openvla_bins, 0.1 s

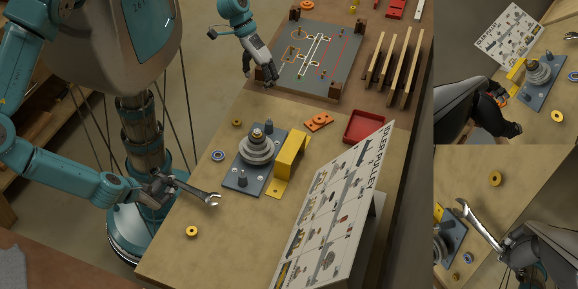R -120 97 1274, 58 -51 63, 13 82 55, 0, tips 15 41 123, 23 55 125, 6 53 125. L 117 -187 1352, 4 66 75, -73 -49 48, 58, tips 15 -10 125, 24 -83 125, 6 -83 125. Base. Camera 1899, -4 -67 -74

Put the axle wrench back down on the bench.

129 130 129 128 125 130 0 128 128 128 128 128 128 128 128 128 128 128 128 128 128 128 154 128 128 128 128 128 128 128 128 128 128 128 128
